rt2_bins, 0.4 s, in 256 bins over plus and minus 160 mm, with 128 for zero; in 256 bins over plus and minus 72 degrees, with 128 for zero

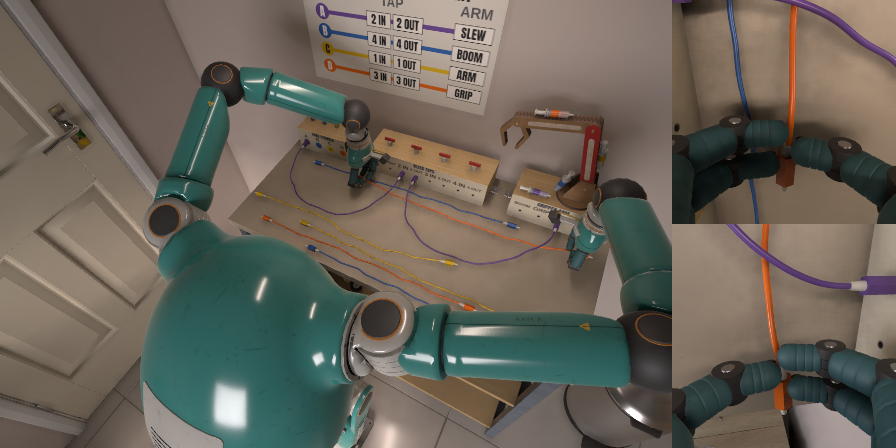R 524 -476 43, 19 1 -98, 98 5 19, 0, tips 0 -10 129, 12 4 129, -12 9 131. L 531 63 36, 7 0 -100, -100 5 -7, 3, tips 0 13 129, 12 -6 129, -12 -10 131. Base. Camera -105 -336 826, 47 39 -79, 51 -85 -12

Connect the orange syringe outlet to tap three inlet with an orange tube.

0 123 203 144 128 129 165 255 128 130 127 128 127 128 128 126 127 123 152 147 130 130 89 255 128 126 127 128 130 127 128 130 127 128 128 128
